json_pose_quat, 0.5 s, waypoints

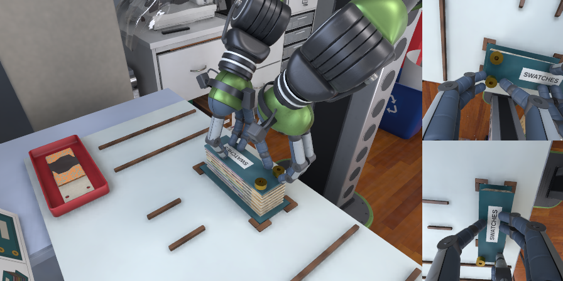R 463 117 96, 0 0 -100, -98 -18 0, 21, tips 0 -20 146, 12 18 147, -12 18 147. L 438 218 99, -1 2 -100, 11 -99 -2, 22, tips 0 21 146, 12 -19 147, -12 -19 147. Base. Camera 748 465 446, -46 -66 -60, -81 59 -3
{"right": {"position": [0.463, 0.117, 0.096], "rotation": [0.001, -0.768, 0.641, -0.001], "gripper": 0.021, "thumb": [0.000, -0.020, 0.146], "index": [0.012, 0.018, 0.147], "middle": [-0.012, 0.018, 0.147]}, "left": {"position": [0.438, 0.218, 0.099], "rotation": [0.009, -0.998, -0.057, 0.005], "gripper": 0.022, "thumb": [0.000, 0.021, 0.146], "index": [0.012, -0.019, 0.147], "middle": [-0.012, -0.019, 0.147]}, "base": [0.000, 0.000, 0.000]}

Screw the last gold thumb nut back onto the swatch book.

{"right": {"position": [0.462, 0.116, 0.092], "thumb": [0.000, -0.019, 0.145], "index": [0.012, 0.020, 0.148], "middle": [-0.012, 0.019, 0.147]}, "left": {"position": [0.440, 0.219, 0.098], "rotation": [0.006, -0.856, -0.516, 0.005], "index": [0.012, -0.020, 0.147]}}
